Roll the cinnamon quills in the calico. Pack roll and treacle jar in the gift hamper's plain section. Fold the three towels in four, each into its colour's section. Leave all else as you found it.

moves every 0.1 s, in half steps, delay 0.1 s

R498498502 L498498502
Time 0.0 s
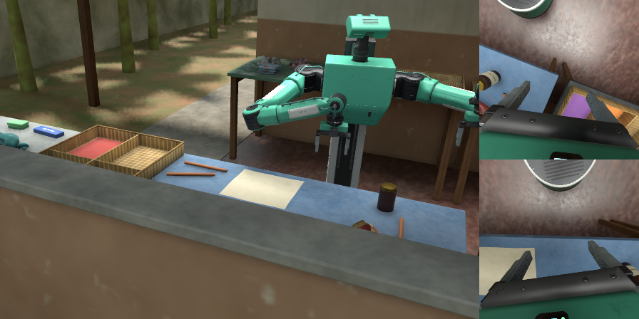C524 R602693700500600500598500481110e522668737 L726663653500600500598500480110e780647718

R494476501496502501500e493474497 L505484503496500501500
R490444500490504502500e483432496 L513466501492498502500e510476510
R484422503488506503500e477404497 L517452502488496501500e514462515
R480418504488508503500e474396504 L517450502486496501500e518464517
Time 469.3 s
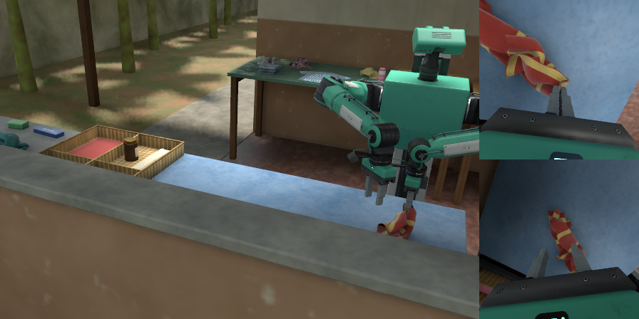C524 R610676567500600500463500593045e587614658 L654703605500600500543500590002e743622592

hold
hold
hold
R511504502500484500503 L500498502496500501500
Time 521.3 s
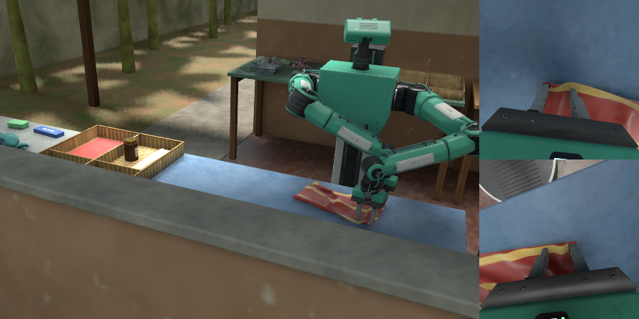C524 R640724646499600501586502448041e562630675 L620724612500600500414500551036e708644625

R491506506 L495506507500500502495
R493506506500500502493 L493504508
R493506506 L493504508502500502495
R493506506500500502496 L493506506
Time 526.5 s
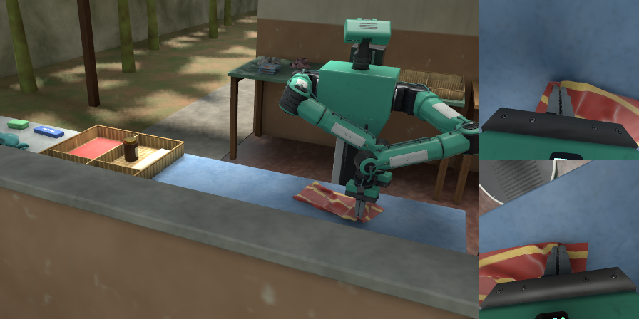C524 R635722647498600502580503441003e557629676 L614721614501600500415501552002e703643624

R500510498 L498508498
R498502500500502500500 L498502500498500500500
hold
hold
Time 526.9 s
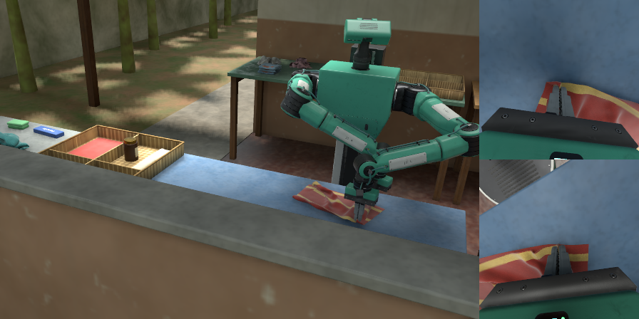C524 R635724646497600503578504438003e558630675 L614722613500600499415501552002e703644624

R498500502
R498502502
R498504502500500500515
R500502500500500500506
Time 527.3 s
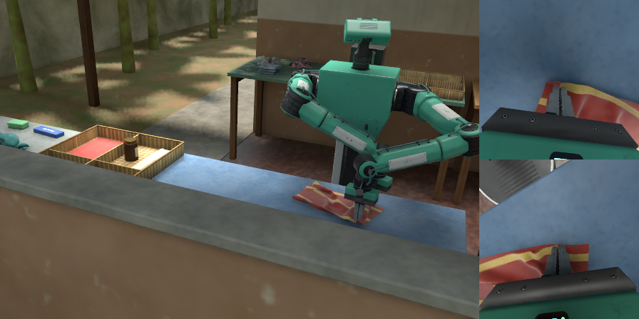C524 R635724646497600503578504438006e558630675 L614722613500600499415501552002e703644624

R502502500500500500507
R504502499
R506502499498500498509
R506502499
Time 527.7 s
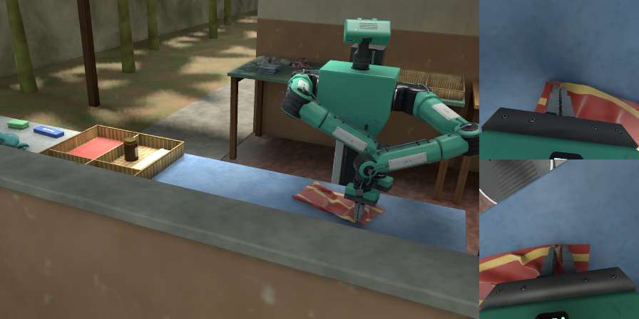C524 R636724645497600502578503438018e558631675 L614722613500600499415501552002e703644624

R504500499500500498506
R506502499500500498500
R506504499500500498506
R506504499
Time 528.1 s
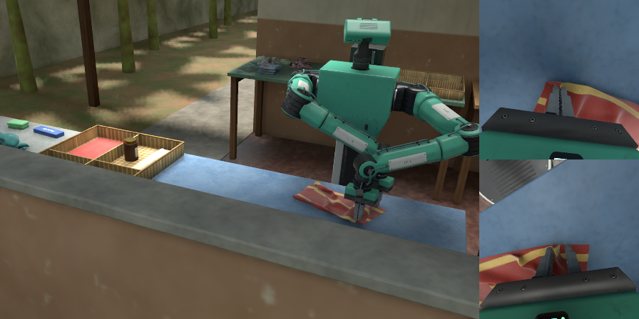C524 R637724644498600502578502438029e559631675 L614722613500600499415501552002e703644624

R506504499498500498505
R506504499
R506504499500500500506
R506504499
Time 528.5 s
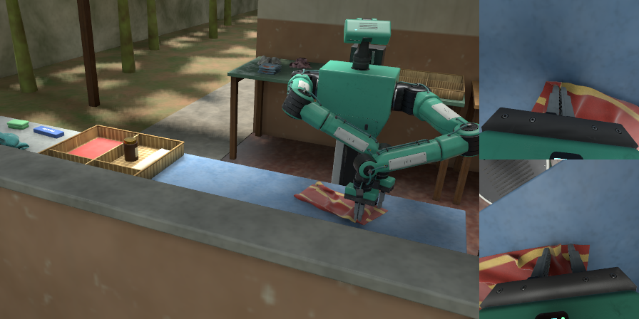C524 R638724644499600501578502438039e560632675 L614722613500600499415501552002e703644624

R504504499500500498506
R504504499
R504504499
R504504499
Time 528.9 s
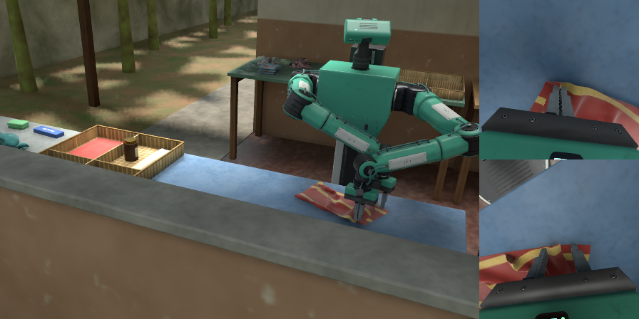C524 R638724643499600501578501437045e560632675 L614722613500600499415501552002e703644624

hold
hold
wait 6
R500498500500502500505
R500496500500504500510
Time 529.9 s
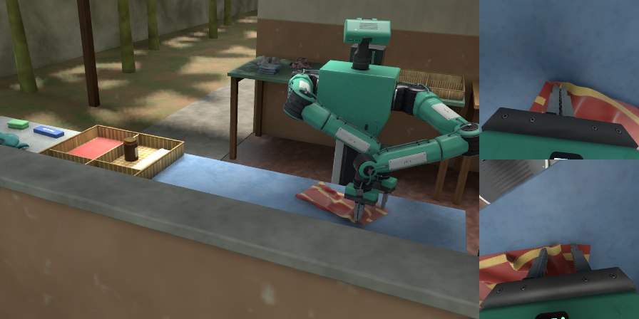C524 R639724643499600501578502437050e561632675 L614722613500600499415501552002e703644624

R502492500500506498500
R502488500498508498508
R499492496498510500500
R501498494500512500509
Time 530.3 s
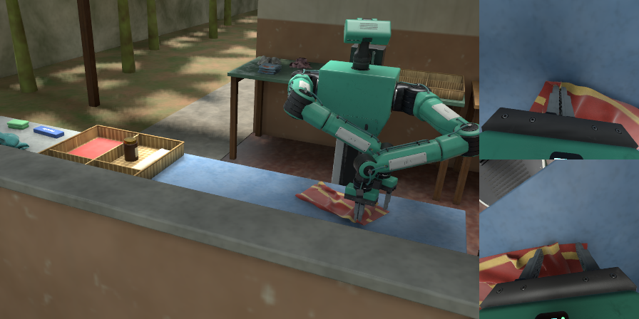C524 R639723642499600501574501432063e561631675 L614722613500600499415501552002e703644624

R503500493500514500500
R503500495500512500500
R502502498500508500500
R500506500
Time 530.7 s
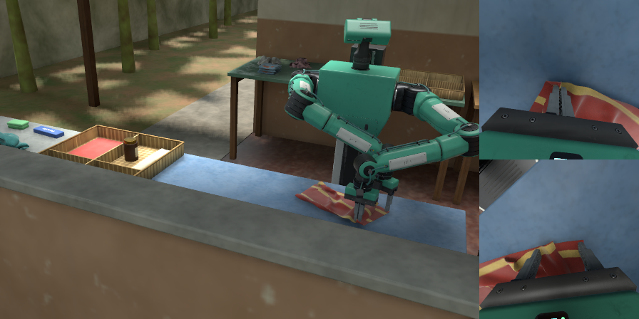C524 R640723640499600501568501426072e562632674 L614722613500600499415501552002e703644624

R500506502
R500506502
hold
hold
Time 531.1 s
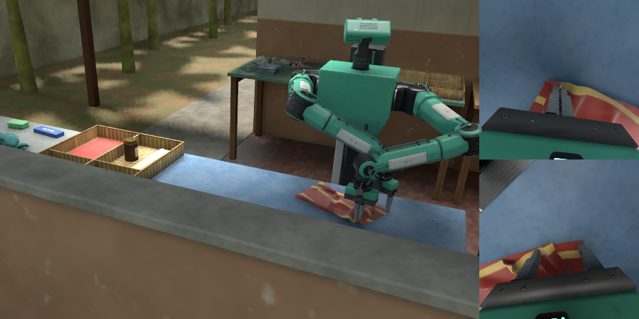C524 R640724640499600501567501426072e562633674 L614722613500600499415501552002e703644624

hold
hold
hold
hold
hold
hold
R498506502
R498504502
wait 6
R500504502500498502494
R502504500
R502506500500500500496
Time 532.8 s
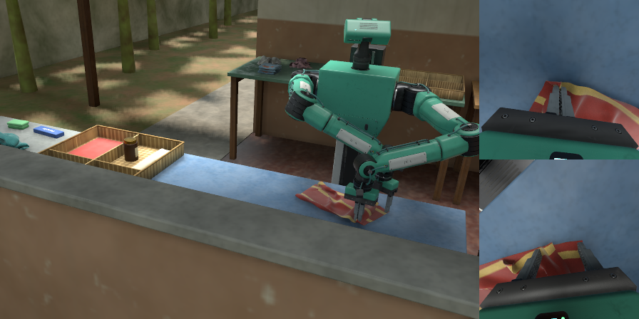C524 R640724640499600501568502427066e563633674 L614722613500600499415501552002e703644624

R502504500
R502504500502500500496
R503504497
R503504497500500500495
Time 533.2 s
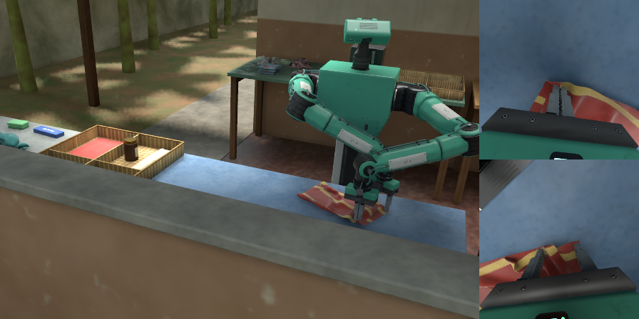C524 R641724639499600502568502426058e563634674 L614722613500600499415501552002e703644624

hold
R502504500500500500496
R504504499
R504506499500500500495
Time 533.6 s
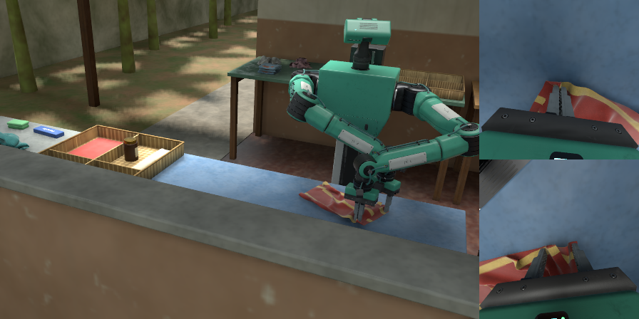C524 R641724638499600501568502426049e564634674 L614722613500600499415501552002e703644624

R504504499
R502504500
hold
R500506502
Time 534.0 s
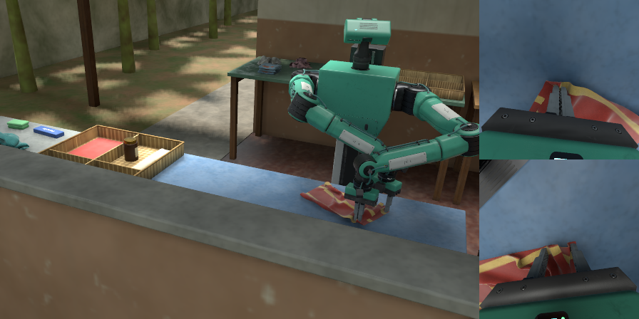C524 R642724638499600501568502426044e565634674 L614722613500600499415501552002e703644624

hold
R500504502500500500504
hold
R500504502500500500497
hold
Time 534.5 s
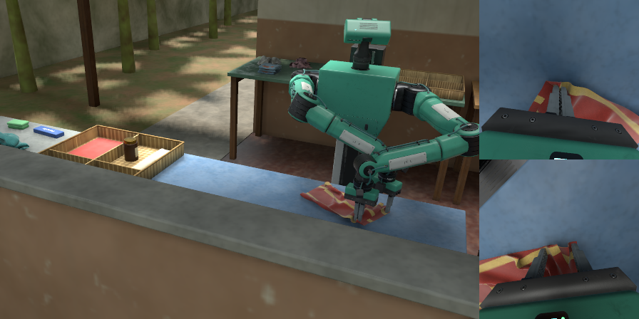C524 R642724637499600501567502426045e565634674 L614722613500600499415501552002e703644624

hold
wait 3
R498506502500500498500
hold
hold
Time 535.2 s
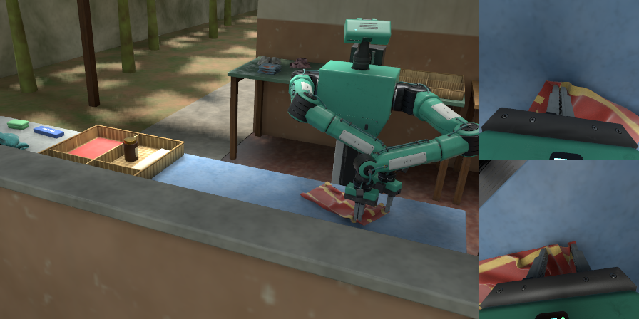C524 R642724637499600501567501426045e565634674 L614722613500600499415501552002e703644624

R500504502498500500506
R502504500
R504506499500498498510
R504504499
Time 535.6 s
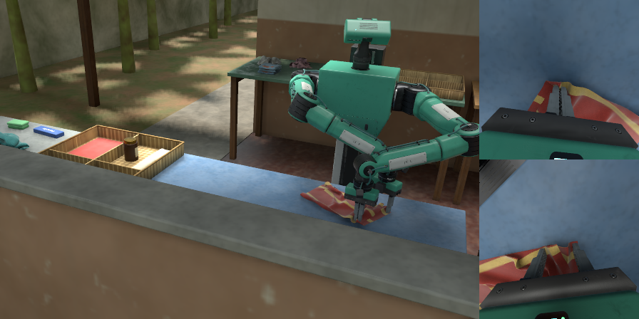C524 R642724637499600501568501426056e565635674 L614722613500600499415501552002e703644624

R503504497500500498505
R505506497
R503506497498500500505
R503504497
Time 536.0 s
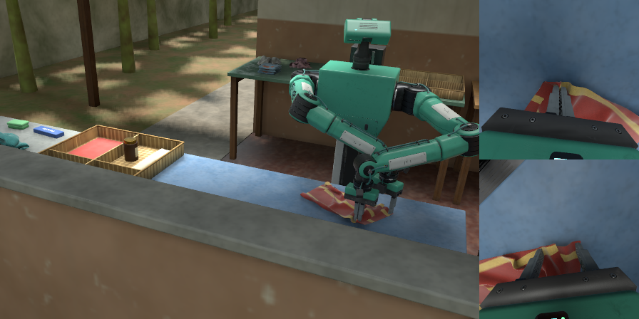C524 R643724636499600501568501426067e566635674 L614722613500600499415501552002e703644624

R503504497500500498505
R503504497500500498500
R502506500
hold
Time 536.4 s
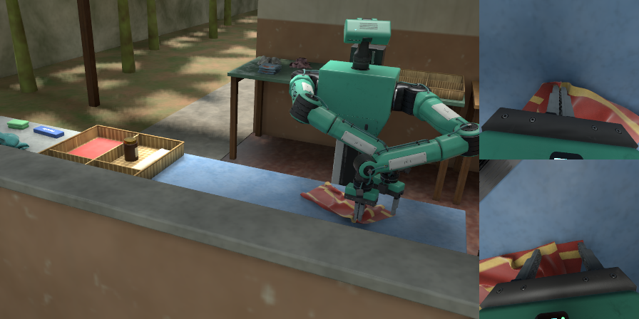C524 R644724635499600501568501426072e567636674 L614722613500600499415501552002e703644624

R500504502
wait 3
L509496494500502500500
L519496486500504500500
L525496482500504500500
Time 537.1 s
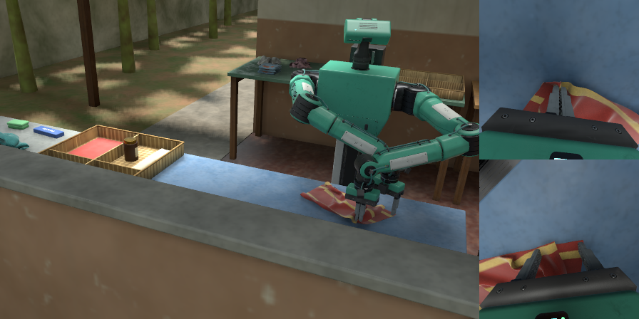C524 R644724635499600501568501426072e567635674 L616722611500600499416501554002e705644624

L525498484502506500500
R500504502 L525498482
L521498483500504500500
L512498491
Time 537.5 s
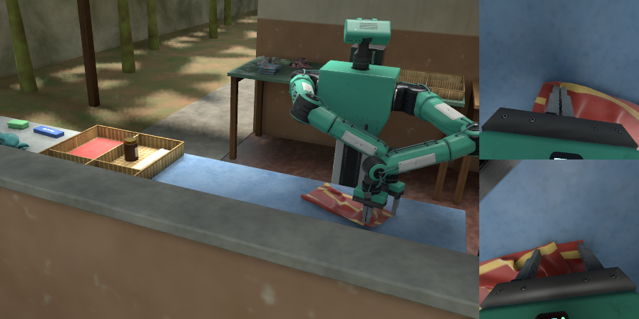C524 R644724635499600501568501426072e567636674 L621722607500600500418500557002e710644625

hold
hold
hold
R500504502498500498500
R498502502495500497500
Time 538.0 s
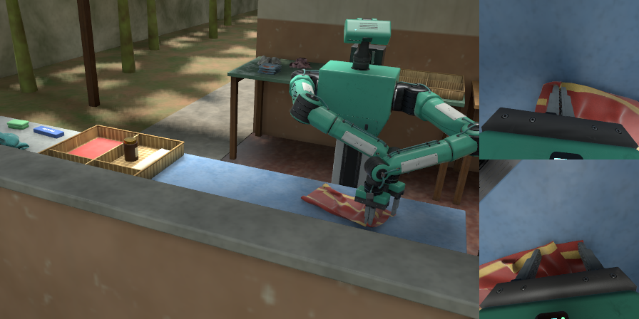C524 R644724635500600500568501426072e567635674 L622722607500600500418500557002e710644625

R497502503495500495494
R495502505497500497500
R493502508
R494502510500500498494
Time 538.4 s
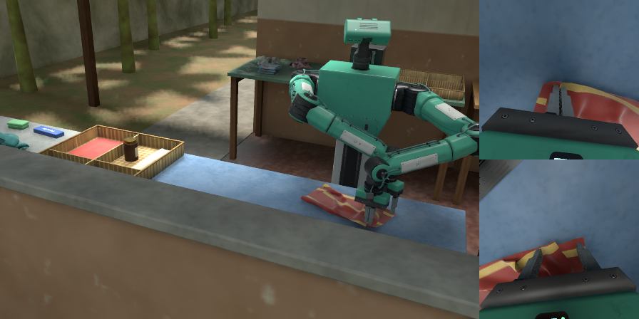C524 R644724636501600499568498426066e565635674 L622722607500600500418500557002e710644625

R492502512
R492502510500500500494
R492502510
R492502510498500500494
